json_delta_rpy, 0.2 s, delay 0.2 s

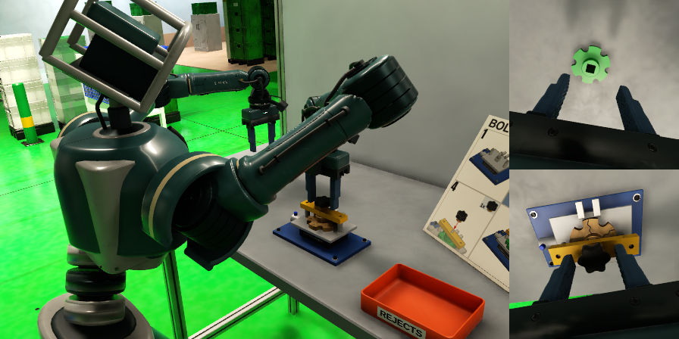R 406 -143 107, 0 0 -100, 8 -100 0, 52. L 562 245 112, 0 0 -100, -100 5 0, 62. Base. Camera -275 -760 555, 58 73 -37, 76 -64 -6

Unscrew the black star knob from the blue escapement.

{"right": {"position": {"x": 0.1, "y": 0.2, "z": 0.0}, "rotation": {"roll": -0.1, "pitch": 0.0, "yaw": -22.2}}}
